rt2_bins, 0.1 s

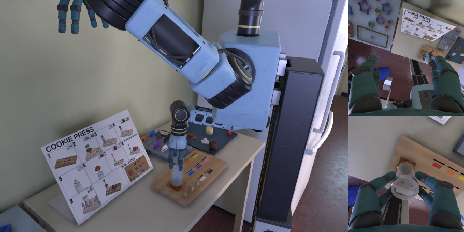R 261 -47 139, 0 0 -100, 13 -99 0, 37, tips 19 -27 130, 19 26 131, -19 29 131, -19 -31 131. L 449 196 669, 0 0 -100, 0 -100 0, 112, tips 19 66 131, 19 -66 131, -19 -66 131, -19 66 131. Base. Camera -3 807 745, 29 -86 -41, -94 -33 2

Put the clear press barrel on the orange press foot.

0 129 128 128 128 128 168 134 128 127 128 128 127 128 128 128 128 128 128 128 128 128 128 128 128 128 0 128 128 128 128 128 128 128 128 128 128 128 128 128 128 128
